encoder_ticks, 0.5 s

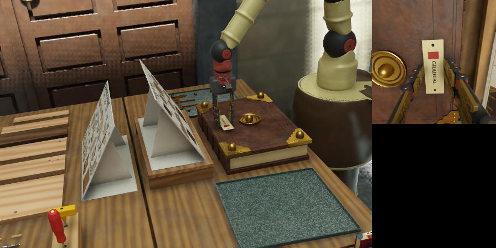R joints 3 11 34 94 0 41 99, 566 -29 973, 0 0 -100, 98 -21 0, 41. Torso joints 259. Base. Camera 1263 1250 1720, -34 -82 -46, -91 42 -7
2083,2176,2430,3122,2045,2511,3174,41,259,0,0,2048

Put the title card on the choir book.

2084,2181,2433,3120,2045,2504,3173,39,259,0,0,2048
